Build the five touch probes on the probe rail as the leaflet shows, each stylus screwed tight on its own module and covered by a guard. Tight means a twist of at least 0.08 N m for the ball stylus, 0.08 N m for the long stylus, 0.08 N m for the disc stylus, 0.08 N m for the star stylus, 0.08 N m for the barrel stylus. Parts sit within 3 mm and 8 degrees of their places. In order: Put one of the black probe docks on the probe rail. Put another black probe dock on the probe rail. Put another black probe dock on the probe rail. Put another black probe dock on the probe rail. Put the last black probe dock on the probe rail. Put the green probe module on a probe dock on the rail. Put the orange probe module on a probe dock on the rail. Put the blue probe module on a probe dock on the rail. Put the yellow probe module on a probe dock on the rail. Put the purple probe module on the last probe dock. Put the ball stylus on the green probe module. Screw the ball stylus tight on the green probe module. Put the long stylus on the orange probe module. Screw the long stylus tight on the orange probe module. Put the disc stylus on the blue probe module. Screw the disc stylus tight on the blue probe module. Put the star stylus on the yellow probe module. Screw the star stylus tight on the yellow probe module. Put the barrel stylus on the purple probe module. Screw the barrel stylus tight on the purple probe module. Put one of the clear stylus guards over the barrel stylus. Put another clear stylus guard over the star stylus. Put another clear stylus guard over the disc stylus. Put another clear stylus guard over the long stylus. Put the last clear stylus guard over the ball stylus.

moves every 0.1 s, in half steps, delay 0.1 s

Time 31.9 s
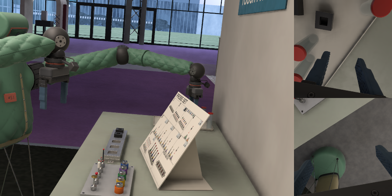C510 R426570565500600500466500406110e319550507 L572607759500600499532499405046e464543827

L529522574502496499500e508518497
L515532547502496499500e509516493
L506532523e511516488
L499528508502498499500e513516487
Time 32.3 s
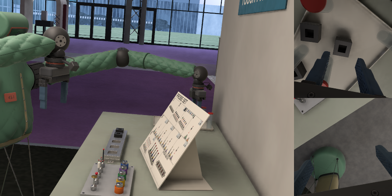C510 R426570565500600500466500406110e319550507 L578613772500600500535500406046e464546829

L497516500
hold
hold
hold
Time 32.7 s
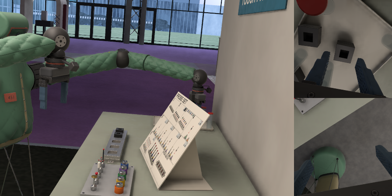C510 R426570565500600500466500406110e319550507 L578617773500600500535500406046e464548829

hold
hold
hold
L498496497
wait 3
L497510500
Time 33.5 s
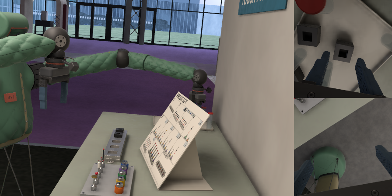C510 R426570565500600500466500406110e319550507 L578616772500600500535500406046e464548829

L496526498498498501500
L499536498
L499536498
L497526500
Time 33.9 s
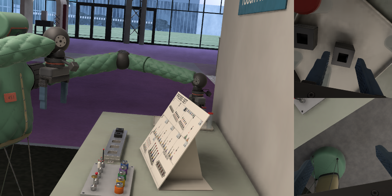C510 R426570565500600500466500406110e319550507 L578622772500600499536500407046e465550829

L496514501
hold
L497498500
L499496498500500500460
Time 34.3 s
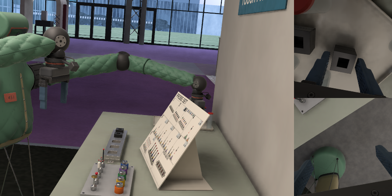C510 R426570565500600500466500406110e319550507 L578626772500600499536500407046e465552829

L499496498500500500460
L497496500502500499460
L497496500502500499460
L497498500500500500490
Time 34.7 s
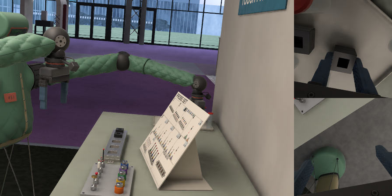C510 R426570565500600500466500406110e319550507 L578626772500600500536500407035e465552829

L498498501500500500490
L498494501500500500490e512500483
L498484501e506492485
L496468498
L492454483
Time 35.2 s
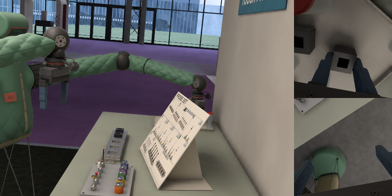C510 R426570565500600500466500406110e319550507 L578625772500600500536500407035e465551829

L487446467
L477446439500502500500
L468452415e517478466
L459462400500504500500e519476462
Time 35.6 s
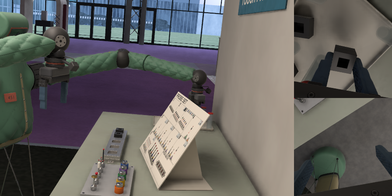C510 R426570565500600500466500406110e319550507 L576615766500600500536500407035e465548828

L455466398500504500500e517474461
L449472397500506500500e517484463
L447474401498506501500e519486462
L443476402498508501500e517486463
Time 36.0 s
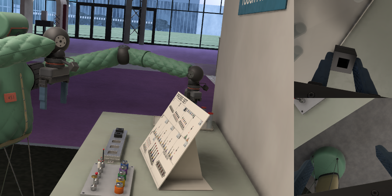C510 R426570565500600500466500406110e319550507 L567609745500600500533500406035e466542823

L441478404500508500500e519484459
L438482406500510500500e519486459
L435484406498510501500e519486457
L434486407498510501500e519488457
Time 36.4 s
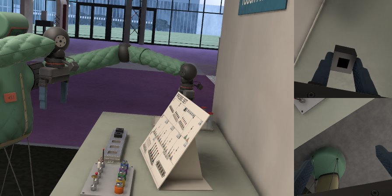C510 R426570565500600500466500406110e319550507 L555605725500600500527500404035e468538818

L431486410500510500500e519488454
L428486409500512500500e520486451
L428490416498510501500e518488455
L426492416498510501500e518488452
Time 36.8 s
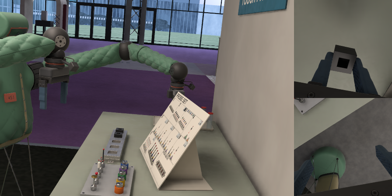C510 R426570565500600500466500406110e319550507 L541603705500600500520500402035e470534811

L422494419500510500500e519490449
L417496418500512500500e517490448
L419496424498510501500e516488449
L416500426498510501500e517492448
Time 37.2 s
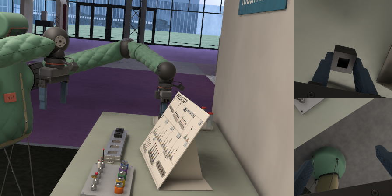C510 R426570565500600500466500406110e319550507 L525602688500600500512500401035e473530803

L416502429498510501500e518492445
L411506430500510500500e518494442
L411506433500508500500e517494441
L409512434498508501500e515496442
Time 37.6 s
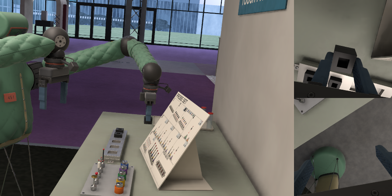C510 R426570565500600500466500406110e319550507 L507603672500600500505500400035e475527793

L409518437498508501500e515498439
L408526443500506500500e516500436
L410532449500506500500e517506438
L427540463e516514449
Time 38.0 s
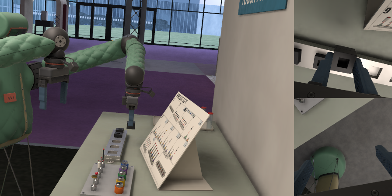C510 R426570565500600500466500406110e319550508 L488607659500600500500500400035e477525782

L447542476498502501500e515518458
L468538489498502501500
L485524497
L494514502
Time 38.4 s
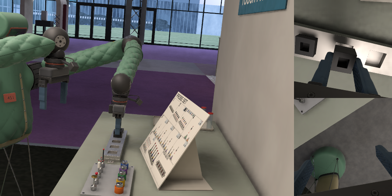C510 R426570565500600500466500406110e319550508 L476616652500600500497500400035e479526775

hold
hold
hold
L498496501
hold
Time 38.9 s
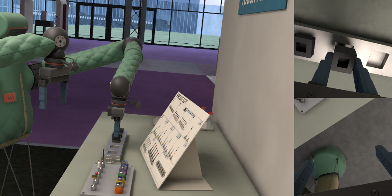C510 R426570565500600500466500406110e319550508 L476618652500600500497500400035e480527774

L501496504
hold
hold
L497498502
hold
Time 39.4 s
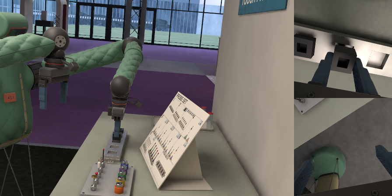C510 R426570565500600500466500406110e319550508 L476618653500600500497500400035e480527774

hold
L498504504
L498514504500502497500
L498520504
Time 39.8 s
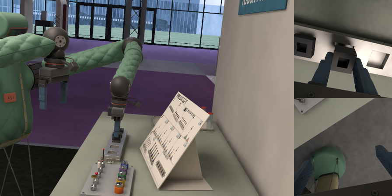C510 R426570565500600500466500406110e319550508 L476618653500600500497500400035e480528774

L498520501
L498518501
L500514503
L500506503
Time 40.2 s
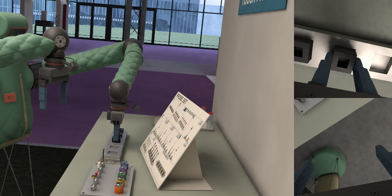C510 R426570565500600500466500406110e319550508 L476623653501600500496500400035e481530773

hold
hold
hold
L500502503500500500511
hold
